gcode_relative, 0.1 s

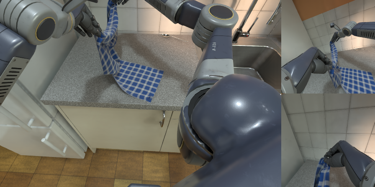R 758 -483 282, 68 27 -68, 60 -75 30, 0, tips 16 40 125, 22 53 126, 2 47 126, -12 47 122, -28 49 109. L 505 -241 302, 14 -53 -84, -84 39 -38, 0, tips 15 -40 125, 21 -52 126, 5 -52 126, -12 -47 122, -27 -49 109. Camera 89 -52 524, 47 -42 -77, -67 -75 0

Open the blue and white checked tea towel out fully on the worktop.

T1 G91 G1 X0.0 Y0.0 Z3.0
T2 G91 G1 X0.1 Y0.0 Z4.0
